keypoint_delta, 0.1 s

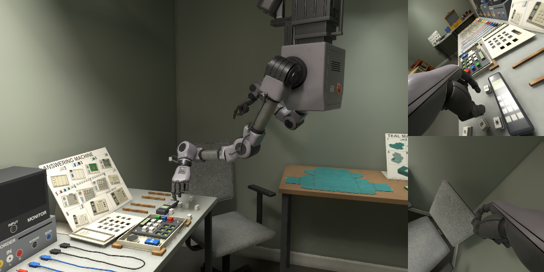R 255 174 2019, 0 100 0, -79 0 62, 0, tips 33 78 94, 26 110 121, 5 40 64, -11 37 59, -27 36 54. L -122 473 1362, 0 100 0, 22 0 98, 16, tips 15 -25 125, 22 -68 125, 5 -44 74, -11 -40 66, -27 -38 60. Base. Camera 543, 0 14 99, 100 1 0

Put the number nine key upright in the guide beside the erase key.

R502500500t500500500i500500500m500500500r500500500l500500500 L502501500499500496501500505t499500500i500500501m500500500r500500499l500500500 B521509538
